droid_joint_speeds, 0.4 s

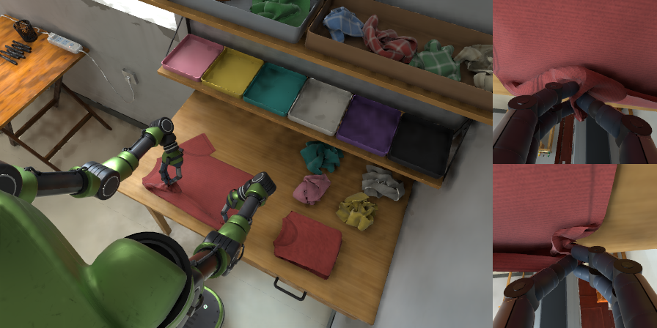R joints -1 21 52 43 -106 106, 432 -141 804, -62 0 -78, 0 -100 0, 0, tips 0 -6 145, 12 5 146, -12 4 146. L joints 3 24 52 40 -105 101, 479 179 816, -53 0 -85, 3 -100 -2, 0, tips 0 9 144, 12 -4 146, -12 -3 146. Torso joints 707. Base. Camera 79 -384 2017, 45 22 -86, 46 -89 1

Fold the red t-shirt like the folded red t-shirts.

[0.01, 0.13, -0.28, 0.00, 0.04, -0.04, 1.00, 0.000, 0.000, 0.000, 0.000, 0.000, 0.000, 0.000, 0.000, 0.000, -0.01, 0.13, -0.28, -0.02, 0.08, -0.08, 1.00, 0.000, 0.000, 0.000, 0.000, 0.000, 0.000, 0.000, 0.000, 0.000, 0.000, 0.000, 0.000, 0.000]
